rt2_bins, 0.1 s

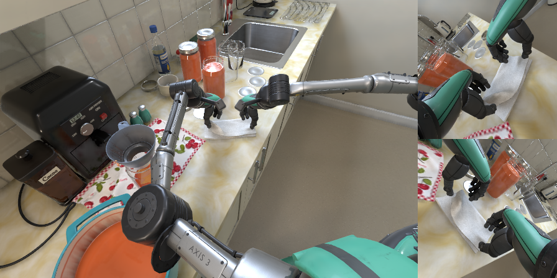R 579 91 53, -1 -1 -100, 99 14 -1, 36, tips 15 21 124, 21 73 125, 4 72 125, -12 72 121, -27 75 109. L 622 210 55, 0 1 -100, -68 73 1, 42, tips 15 -19 124, 21 -75 125, 4 -75 125, -12 -75 122, -28 -77 109. Camera 99 322 576, 64 -11 -76, -25 -97 -7

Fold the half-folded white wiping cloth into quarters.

0 128 128 129 128 128 128 159 128 128 128 128 128 128 128 128 128 128 128 128 128 128 128 128 128 129 128 128 128 145 128 128 128 128 128 128 128 128 128 128 128 128 128 128 128
